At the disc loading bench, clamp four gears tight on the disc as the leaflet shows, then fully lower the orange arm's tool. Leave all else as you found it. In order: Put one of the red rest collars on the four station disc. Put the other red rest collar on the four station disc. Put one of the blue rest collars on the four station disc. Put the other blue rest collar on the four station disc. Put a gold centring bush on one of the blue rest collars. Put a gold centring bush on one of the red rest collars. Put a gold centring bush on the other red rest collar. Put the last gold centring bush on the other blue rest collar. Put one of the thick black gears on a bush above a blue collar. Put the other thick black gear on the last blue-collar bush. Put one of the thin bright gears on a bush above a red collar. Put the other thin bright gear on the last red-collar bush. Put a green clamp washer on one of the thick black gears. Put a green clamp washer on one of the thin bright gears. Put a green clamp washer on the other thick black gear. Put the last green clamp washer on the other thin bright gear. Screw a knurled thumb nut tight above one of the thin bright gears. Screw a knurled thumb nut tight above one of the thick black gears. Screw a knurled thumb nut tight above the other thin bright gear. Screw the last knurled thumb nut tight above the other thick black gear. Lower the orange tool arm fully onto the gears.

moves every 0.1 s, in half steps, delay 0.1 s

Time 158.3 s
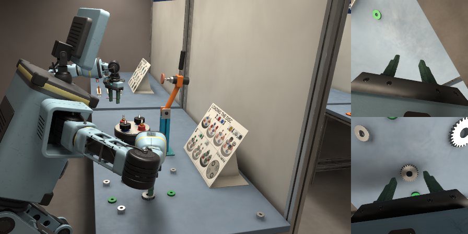C519 R480671522500600500473500596071e478605446 L412634701500600500421500561052e338590684

R498528499
R498524500
R498518500
R500508500
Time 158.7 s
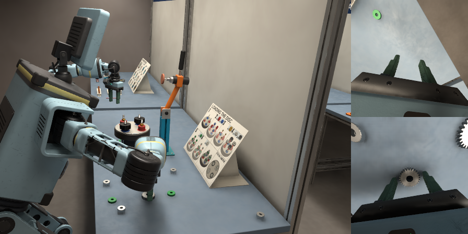C519 R479677522500600500473500596068e479607447 L412634701500600500421500561052e338590684

hold
R500500500500500500493
hold
hold
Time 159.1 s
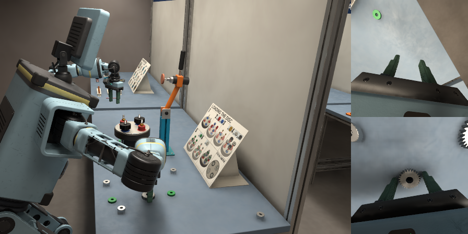C519 R479678522500600500473500596061e479608447 L412634701500600500421500561052e337590684

hold
R500500500500500500460
R500500500500500500460
R500500500500500500490
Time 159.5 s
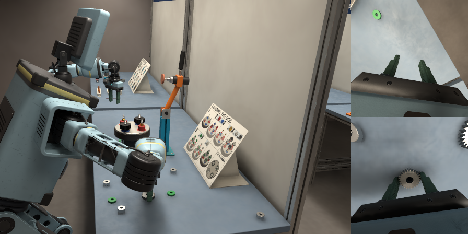C519 R479678522500600500473500596055e479608447 L412634701500600500421500561052e337590684

R500500500500500500490
R500500500500500500490
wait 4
R500484500
R500466498
R500446502
R499430506
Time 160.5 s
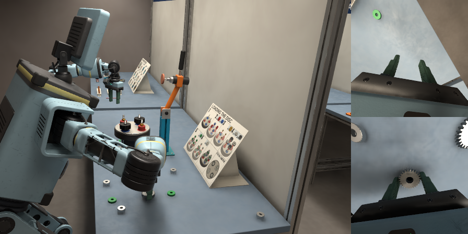C519 R479675522500600500473500596055e478607446 L412634701500600500421500561052e337590684

R494420518
R486418530e521476528
R481422543
R478430554
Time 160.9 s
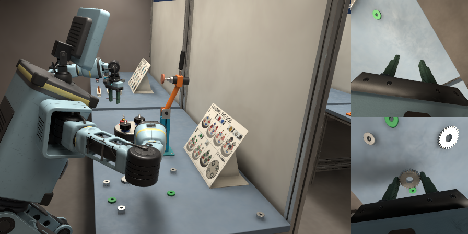C519 R478659526500600500473500596055e480603449 L412634701500600500421500561052e337590684

R473440562
R472444566e540478581
R469448569
R467452571
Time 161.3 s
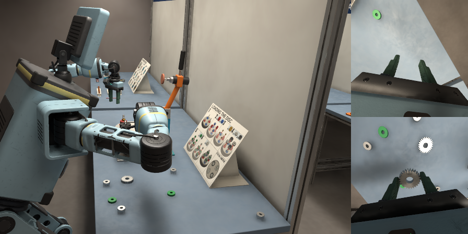C519 R472645539500600500473500596055e489598464 L412634701500600500421500561052e337590684

R470452573
R472454572e517468590
R470454573
R468454573
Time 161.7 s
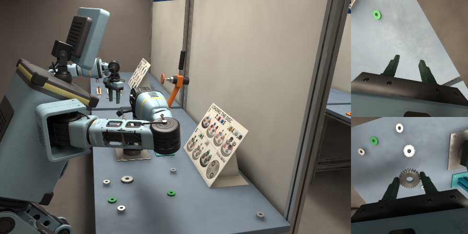C519 R466635554500600500473500596055e495593484 L412634701500600500421500561052e338590684

R469456577
R471464579
R470470581e488472587
R468476581
